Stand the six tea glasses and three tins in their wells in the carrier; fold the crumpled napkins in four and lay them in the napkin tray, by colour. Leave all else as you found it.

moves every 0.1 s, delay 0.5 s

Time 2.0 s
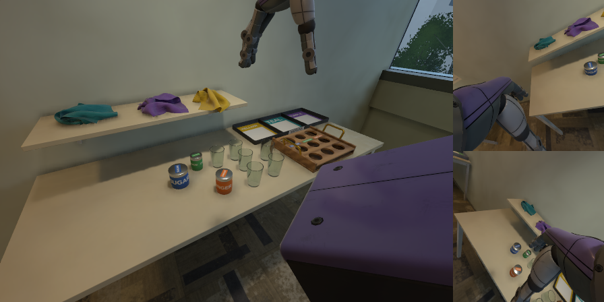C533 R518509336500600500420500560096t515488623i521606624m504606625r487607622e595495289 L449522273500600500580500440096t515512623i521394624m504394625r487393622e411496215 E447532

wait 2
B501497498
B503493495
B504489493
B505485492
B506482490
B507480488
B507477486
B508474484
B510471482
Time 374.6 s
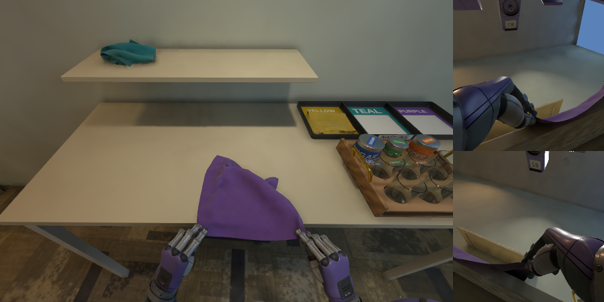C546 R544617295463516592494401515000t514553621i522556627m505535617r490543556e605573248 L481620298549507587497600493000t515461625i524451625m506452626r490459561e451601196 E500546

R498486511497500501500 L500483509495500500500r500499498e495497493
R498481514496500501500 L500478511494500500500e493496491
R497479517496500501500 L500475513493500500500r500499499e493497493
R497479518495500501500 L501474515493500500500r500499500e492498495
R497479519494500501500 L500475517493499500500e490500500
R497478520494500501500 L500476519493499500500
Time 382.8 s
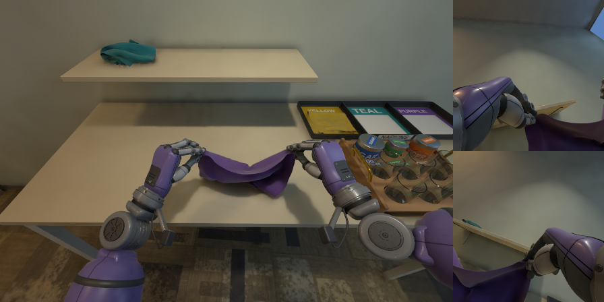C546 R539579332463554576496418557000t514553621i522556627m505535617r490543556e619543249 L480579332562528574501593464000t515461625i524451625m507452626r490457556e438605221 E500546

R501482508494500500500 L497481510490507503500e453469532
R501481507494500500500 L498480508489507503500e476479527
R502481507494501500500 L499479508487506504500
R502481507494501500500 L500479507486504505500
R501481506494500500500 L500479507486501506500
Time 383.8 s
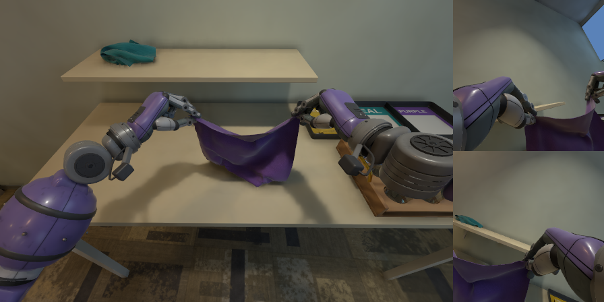C546 R540561341462570561497433574000t514553621i522556627m505535618r490543556e620533250 L479561342573550546484578440000t515460625i524451625m507452626r490457556e407590248 E500546

R501481505494500500500e498486505 L500480504492491505500
R501482504495500500500e498486505 L500481503494491505500
R501485503496500500500 L501484503495492504500
R500488502496500500500 L501487502496492503500
R500490503497500500500 L501489502498494503500
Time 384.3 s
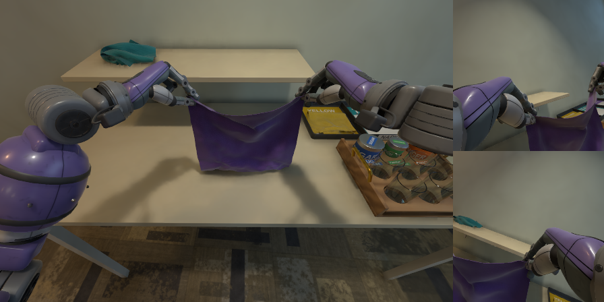C546 R540550343462576552497442582000t514553621i522556627m505535618r490543556e619526252 L478549345562569538484558420000t515460625i524451625m507452626r490457556e410582266 E500546

R500493502498500500500 L500493501499496502500
hold
hold
hold
hold
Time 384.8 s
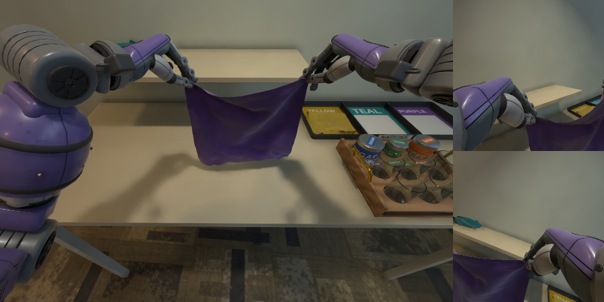C546 R540542345462580546497449586000t514553621i522556627m505535618r490543556e618522254 L478542346551576539493549413000t515460625i524451625m507452626r490457556e414576276 E500546

hold
hold
hold
hold
hold
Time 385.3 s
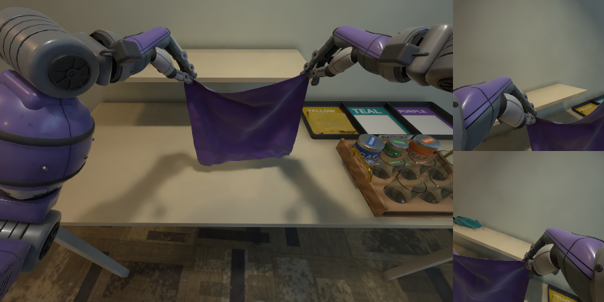C546 R540540345462581545497451587000t514553621i522556627m505535618r490543556e618521255 L478540347549578540495548413000t515460625i524451625m507452626r490457556e415574278 E500546

hold
R500502496499500500500 L499502496
R500505491 L498505491
R499507486498500500500 L496508485
R498509483 L495509482
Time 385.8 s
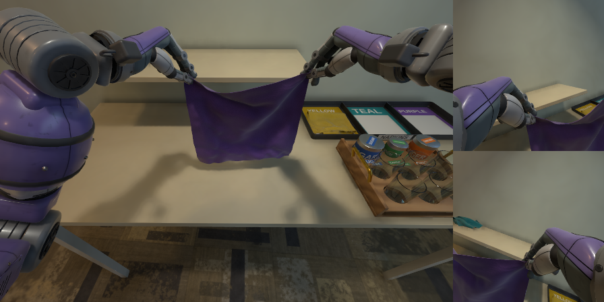C546 R540540345462581545497451587000t514553621i522556627m505535618r490543556e618521255 L478540347549578540495549413000t515460625i524451625m507452626r490457556e415574278 E500546

R497511481498500500500 L495510481
R498512482497500500500 L495512482
R498514489 L495514489
R498516498 L496516499
R499516508499500500500 L498516509
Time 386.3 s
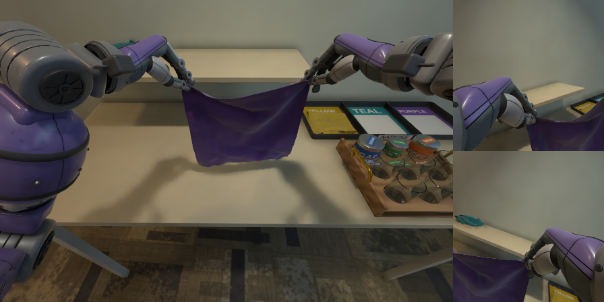C546 R540543341462582543497452588000t514553621i522556627m505535618r490543556e619522253 L477543342549577541495549413000t515460625i524451625m507452626r490457556e413576275 E500546

R500514516 L500515516
R500513519 L501513518
R500513519e494500514 L501514519
R501513518501500500500e495499512 L500514518501500500500
R501513518502500500500e495502511 L500514518502500500500
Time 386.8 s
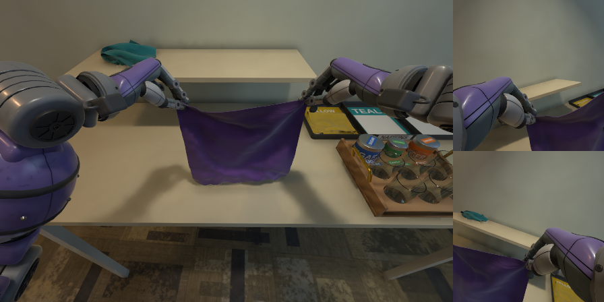C546 R539550335462583541497455589000t514553621i522556627m505535618r490543556e620524249 L474550337549577541495549413000t515460625i524451625m507452626r490457556e409581267 E500546

R500514518503500499500 L500514518503500500500
R500514517503501500500 L500513517503500500500
R501515516502501500500 L500515516503499500500
R501514517503500500500 L500514516503499500500
R500514517503500500500 L501515517503500500500
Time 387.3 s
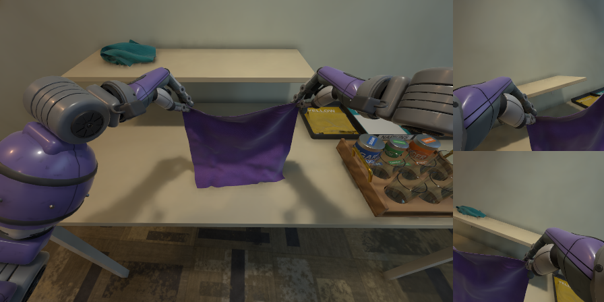C546 R539557345462583541497455589000t514553621i522556627m505535618r490543556e618524256 L474557346549577541495549413000t515460625i524451625m507452626r490457556e411583265 E500546

R500514517503500500500 L500514517503500500500
R501515517503500500500 L500514517503500500500
R501515517503500500500 L500515518503500499500
R500515517503500500500 L500515517503500499500
R500515517503501500500 L500515517503500500500
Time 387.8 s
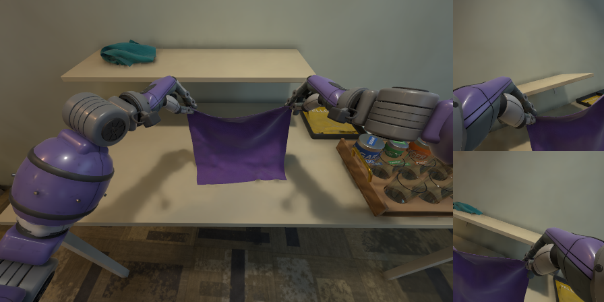C546 R539566356462581545497450586000t514553621i522556627m505535618r490543556e614530263 L474566357548575545495554416000t515460625i524451625m507452626r490457556e414586264 E500546

R501515517502501500500 L500515517
R501515517502500500500 L500516517502499500500
R501515517503500500500 L500516516503499500500
R500515516503500500500e491514508 L500515516503500500500
R500515516503500500500e490514508 L501515516503500500500
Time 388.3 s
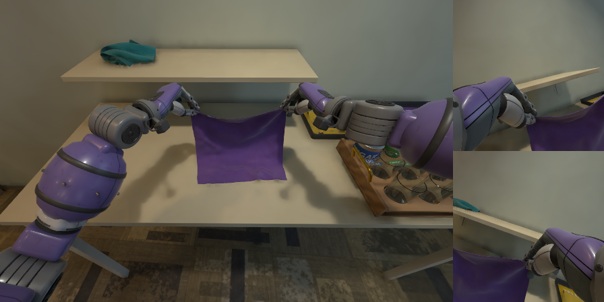C546 R539573364462578549497446584000t514553621i522556627m505535618r490543556e611535267 L474573366549572549495558419000t515460625i524451625m507452626r490457556e416587264 E500546

R500514516503501500500e490515507 L501515515503500500500
R500513513503501500500e491515506 L500513514502500500500
R500511512 L500511512502500500500
R501508510501500500500 L500508509
R500506507501500500500 L500507507501500500500
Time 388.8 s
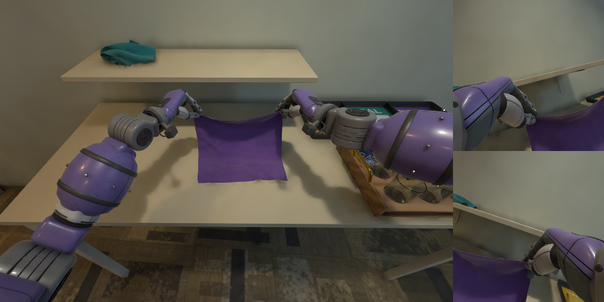C546 R540582374462576553496442581000t514553621i522556627m505535618r490543556e607542272 L475582375549570552495562421000t515460625i524451625m507452626r490457556e419587267 E500546

R500504503
R500501501501500500500
R500500500
hold
hold
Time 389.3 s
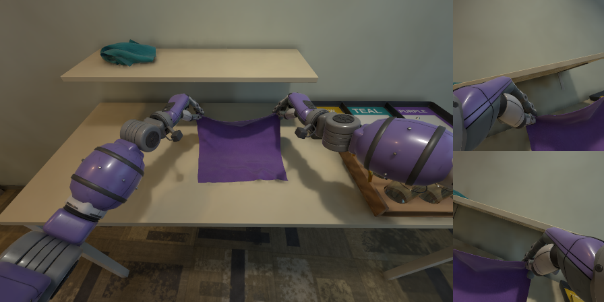C546 R540588380462574555497439579000t514553621i522556627m505535618r490543556e602549276 L475588382549568554495564424000t515460625i524451625m507452626r490457556e421586270 E500546

R500500495 L501501495
R501501490 L501501489
R503502485 L501501484
R503504482 L501502481
R503505480 L502504479
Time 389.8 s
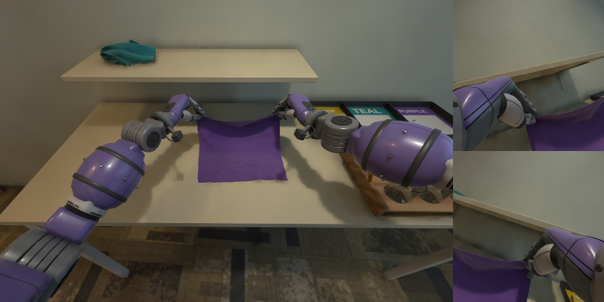C546 R540588381462574556497438579000t514553621i522556627m505535618r490543556e601551276 L475588382549568555495565424000t515460625i524451625m507452626r490457556e421585271 E500546

R503506480 L502505479
R502507480 L502508479
R501509481 L501509480
R502509481e507502488 L501510481
R502510481e507501488 L501510481
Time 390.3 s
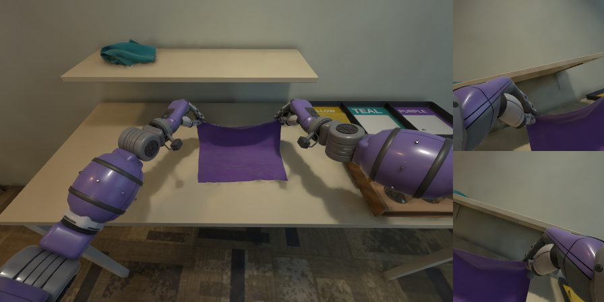C546 R541589374462574556497438579000t514553621i522556627m505535618r490543556e604551272 L475589375549568555495565424000t515460625i524451625m507452626r490457556e421589265 E500546

R502511482 L501510481
R501513483 L502512482
R502514483 L502514483
R502514484 L502515484
R501515485 L501516484
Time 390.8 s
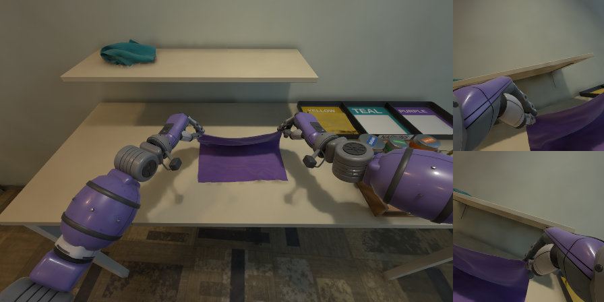C546 R542594362462574556497438579000t514553621i522556627m505535618r490543556e610554263 L476594362549568555495565424000t515460625i524451625m507452626r490457556e420595253 E500546

R501515486 L501515485
R501516485 L502516485
R501516486 L502517485
R501516486 L501516485
R500516487e500504494 L500516486
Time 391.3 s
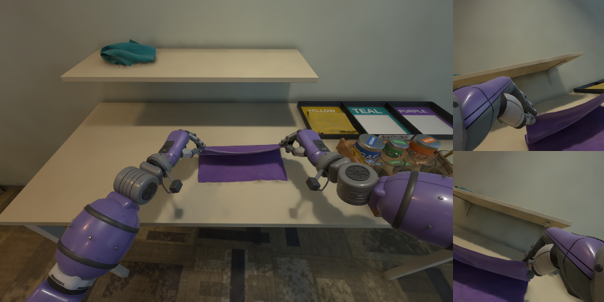C546 R543601354462574556497438579000t514553621i522556627m505535618r490543556e611556257 L477601354549568555495565424000t515460625i524451625m507452626r490457556e420598244 E500546

R500514489 L501514488
R501512491 L501513490
R500510492 L500509492
R500507495 L500506494
R500504497 L500504497
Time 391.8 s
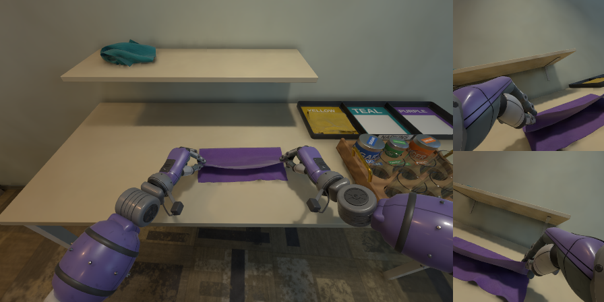C546 R543609346462574556497438579000t514553621i522556627m505535618r490543556e612560252 L477609346549568555495565424000t515460625i524451625m507452626r490457556e421600235 E500546

L500502499
hold
R500500500
hold
R500500498 L500500499
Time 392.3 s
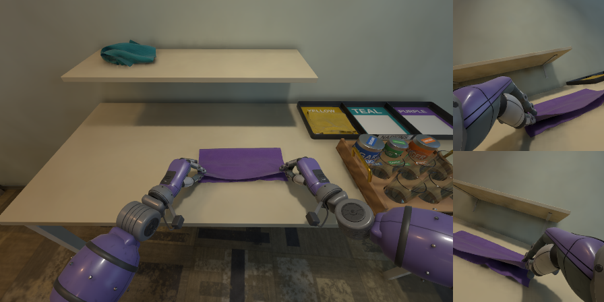C546 R544615342462574556497438579000t514553621i522556627m505535618r490543556e612563250 L478615341549568555495565424000t515460625i524451625m507452626r490457556e421601230 E500546

R500500496 L500500498
R500500495 L500500498
R500500495 L500500498
hold
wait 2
Rt505517490i497480491m500501500 Lt501486496i498506498m499506497
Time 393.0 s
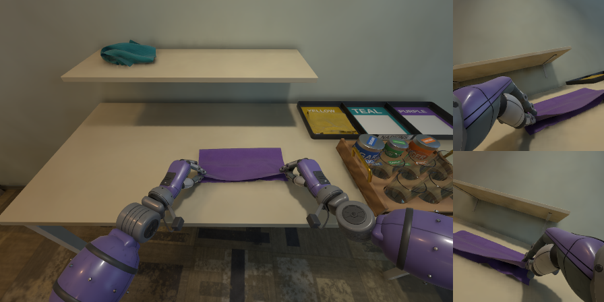C546 R544615341462574556497438579000t514553621i522556627m505535618r490543556e612562249 L478615340549568555495565424000t515460625i524451625m507452626r490457556e421601229 E500546

Rt503504497i500490495m501511504r500499504 Lt501494497i499500499m500499498r500501503
Rt500484502i499505498m502524507r500499505 Lt500504499i500490501m500489499r500503507
Rt499474505i496512500m501528508r500497507 Lt500509499i500490499m500486499r500502506
Rt500470506i498515501m501524508r500498507 Lt500510500i500486499m500487500r500501506
Rt498468506i498510500m501519507r500499505 Li500491499m500494500r500500504
Rt499489501i500504500m500507501 Lt500502500i500496500
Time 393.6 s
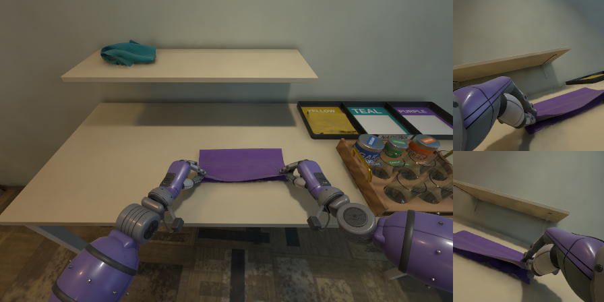C546 R544615340462574556497438579000t516554620i527552626m505536618r490543556e612562248 L478615340549568555495565424000t515460625i524451625m506452626r490457556e421601229 E500546

Rt500499500
R502500498t500504500 L498500499i500500501
R506498495t500503500i500499500 L495499497
R510495493499500500500t500501500i500501500m500502500 L493497495t500502500i500499500m500499500
R512491492498499499500t500499500i500501500 L491495493
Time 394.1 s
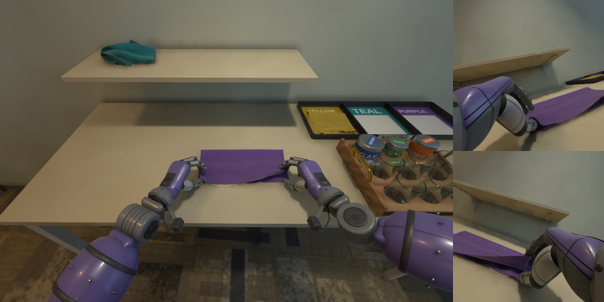C546 R544615340462574556497438579027t515524625i523568625m506563625r490540566e612562248 L478615340549568555495565424019t515470624i523436625m507436625r490459565e421601229 E500546

R512489494495499497500t500497500i500503500m500504500 L489494491t500503500i500497500m500497500
R509487498489498495500 L488492489
R505486501486496495500t500496500i500503500m500503500 L488490487t500504500i500495500m500495500
R502485503485496494500i500503500m500503500 L490488485
R501486504485496494500t500497500i500503500m500503500 L493487484t500504500i500496500m500496500
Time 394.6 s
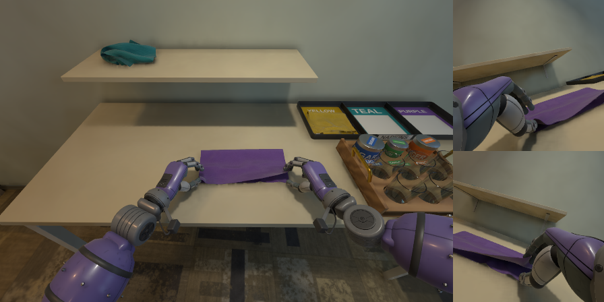C546 R547613337462575555496440580026t515526625i524568625m506568625r490540566e615558246 L475614338549568555495565424020t515471624i524436625m507436625r490459566e418600227 E500546

R499487505486494493500t500496500i500504500m500504500 L494488483501500500500t500504500i500497500m500497500
R497490506488492492500 L494491484503500500500t500504500i500497500m500497500
R493491507491489492500t500495500i500505500m500505500 L495495486505501501500
R492493507494489493500m500503500 L497498490506501502500
R495496504497494496500 L499499495
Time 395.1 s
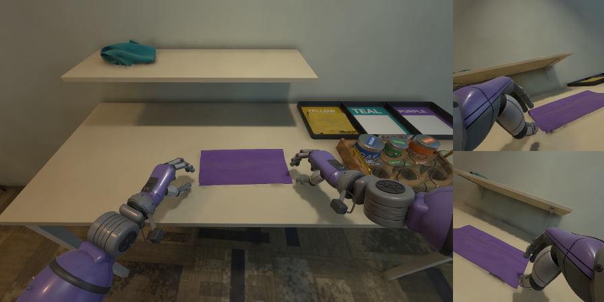C546 R550606337468589533486461591036t515522625i524572625m506573625r490540566e618545250 L469608331549568555495565424031t515476624i524430625m507430625r490459566e412597219 E500546

hold
hold
hold
R497499502499497498500t500498500i500501500m500502500e497491508 L499500498501500500500i500499500m500499500
R495499505498493496500i500502500 L499500495503500501500t501502500i500498500m500498500
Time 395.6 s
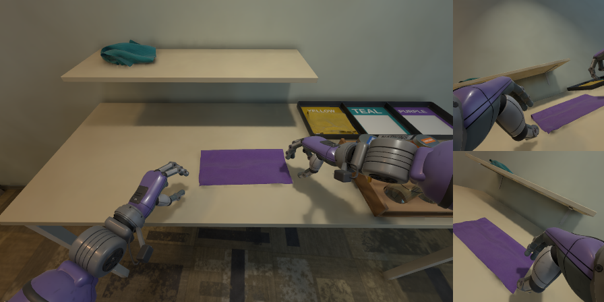C546 R548602339476596516468477592047t515516625i524578625m506578625r490540566e617536258 L467605324548565559493570429037t514479624i524427625m507427625r490459566e410594213 E500546

R492498507496491494500t500496500i500504500m500504500 L498500493504501501500
R490498507495489493500t500498500i500502500m500502500 L498500491505501501500t500502500i500498500m500498500
R488496508495487492500t500495500i500505500m500505500 L498500490506501502500
R489496509495487492500t501498500i500502500m500502500e484486522 L498500489507501502500t500502500i500498500m500498500
R489497509495488492500t501494500i500506500m500506500e483493522 L498500488507501502500
R488500507495487492500t500497500i500502500m500502500e483493520 L498501486508501502500t500503500i500498500m500498500
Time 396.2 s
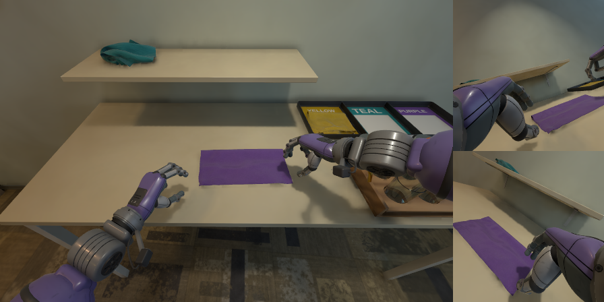C546 R547602340479597512461480590051t515514625i524580625m506580625r490540566e614530264 L467605323547563561493572431040t515480624i524426625m507426625r490459566e409594210 E500546

R488500506497486493500t500494500i500505500m500505500 L497500486508501502500
R488500507499485496500t500497500i500502500m500502500 L498499487508501502500t500503500i500498500m500498500
R489505505500485499500t500496500i500504500m500504500 L498502487507501503500
R489504505501484500500t500497500i500503500m500503500 L498501487508501503500t500502500i500497500m500498500
R489505505501484500500 L498501487508501502500i500498500
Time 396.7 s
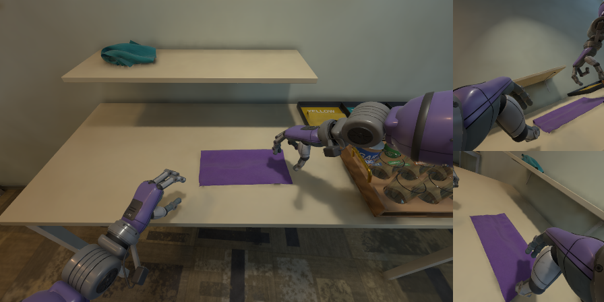C546 R542601344491600500441494581060t515509625i524585625m506585625r490540566e606523274 L466604318546558567489579439044t515482624i524423625m507423625r490459566e408591205 E500546

R488505505501484500500t500498500i500502500m500502500 L498501487507501502500t500502500i500498500m500498500
R489506505502484500500 L499502487508501502500
R489506505502484500500t500498500i500502500m500502500 L500503487508502502500t500502500i500498500m499498500
R489506505501484500500 L501507486507502500500
R489505505501484500500t500498500i500502500m500502500e484508512 L502510484507502497500t500502500m500498500
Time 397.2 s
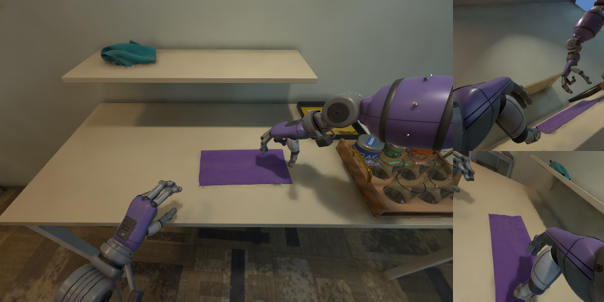C546 R536602347498600496421501561072t515503625i524591625m506590625r490540566e600527282 L464605311545549574484586452050t515486624i524421625m507421625r490459566e407588199 E500546

R489505504501484500500 L503513483507501496500i500499500
R490505504502484499500t500498500i500502500m500502500 L504513484506501496500i500499500
R489506505502484499500 L505513485506502496500
R490508504501485500500 L504512487505502497500i500499500m500499500
R492511503500489500500 L503511489505501497500
